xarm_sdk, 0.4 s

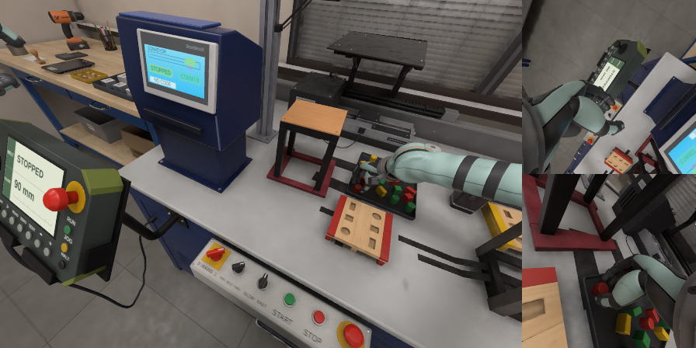R 565 -433 31, 0 0 -100, 100 -7 0, 25, tips 13 21 104, 20 58 106, 5 58 105. L 487 201 420, 52 -59 -62, 41 -46 79, 30, tips 13 -18 104, 20 -61 105, 6 -61 105. Base. Head -12 32. Camera 194 -19 494, 70 -17 -69, -20 -98 4
right.set_servo_cartesian([564.5, -432.6, 31.4, -179.8, 0.0, 86.2])
right.set_gripper_position(260)
right.move_thumb(13.0, 20.5, 104.4)
right.move_index(20.0, 57.6, 105.6)
right.move_middle(5.2, 58.0, 105.4)
left.set_servo_cartesian([486.6, 201.3, 420.0, 128.1, 0.2, 41.4])
left.set_gripper_position(319)
left.move_thumb(12.9, -18.1, 104.4)
left.move_index(19.9, -60.8, 105.1)
left.move_middle(5.7, -61.0, 105.0)
base.move(0.0, 0.0, 0.0)
head.move(-11.5, 31.6)

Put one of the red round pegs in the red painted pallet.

right.set_servo_cartesian([563.7, -432.7, 27.1, -179.9, 0.0, 86.2])
right.set_gripper_position(163)
right.move_thumb(13.1, 25.6, 104.0)
right.move_index(20.0, 52.6, 105.6)
right.move_middle(5.2, 52.9, 105.0)
left.set_servo_cartesian([486.5, 201.2, 420.2, 128.2, 0.3, 41.4])
left.set_gripper_position(321)
left.move_thumb(12.7, -18.1, 104.7)
left.move_index(19.9, -60.7, 105.1)
base.move(0.1, 0.1, 0.0)
